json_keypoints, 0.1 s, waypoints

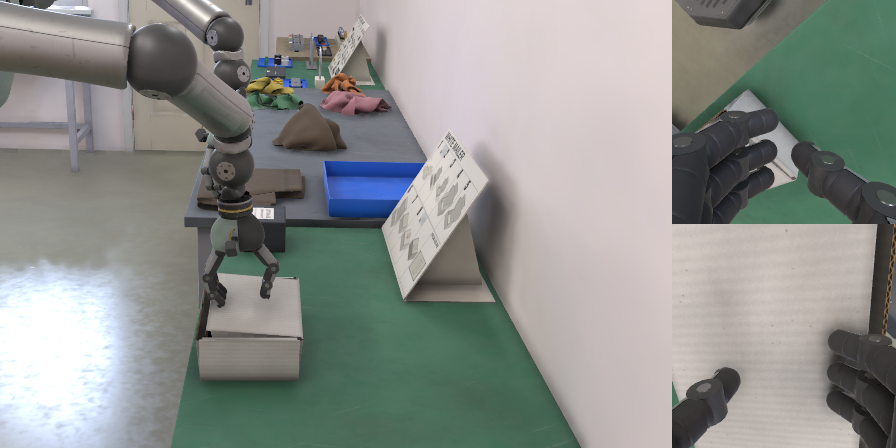R 520 -7 109, 8 -1 -100, -100 0 -8, 59, tips 0 -39 145, 23 38 146, 0 37 146, -23 37 146. L 485 269 207, 0 -34 -94, 71 66 -24, 9, tips 0 14 145, 23 -13 147, 0 -12 146, -23 -13 147. Base. Camera 567 -1405 758, 8 93 -35, 100 -7 4
{"right": {"points": [510.1, -6.6, 229.0, 559.0, -7.4, 112.6, 480.4, -7.3, 106.3], "thumb": [0.0, -39.4, 144.7], "index": [23.0, 37.7, 146.1], "middle": [0.0, 37.2, 146.0], "ring": [-23.0, 36.8, 146.0]}, "left": {"points": [485.0, 309.7, 319.6, 495.0, 278.2, 203.4, 474.5, 259.0, 210.4], "thumb": [0.0, 14.3, 144.7], "index": [23.0, -13.0, 146.6], "middle": [0.0, -12.3, 146.2], "ring": [-23.0, -12.9, 146.7]}, "base": [0.0, 0.0, 0.000]}

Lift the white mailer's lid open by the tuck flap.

{"right": {"points": [503.4, -6.4, 227.8, 556.4, -7.1, 112.5, 474.4, -6.8, 104.2], "thumb": [0.0, -39.0, 144.8], "index": [23.0, 39.7, 147.4], "middle": [0.0, 41.2, 148.0], "ring": [-23.0, 41.8, 148.0]}, "left": {"points": [486.6, 309.8, 319.3, 496.5, 278.3, 203.0, 475.8, 258.9, 210.2], "thumb": [0.0, 13.7, 143.9], "index": [23.0, -13.1, 146.5], "middle": [0.0, -11.8, 146.3], "ring": [-23.0, -12.2, 146.7]}, "base": [0.1, 0.0, 0.000]}
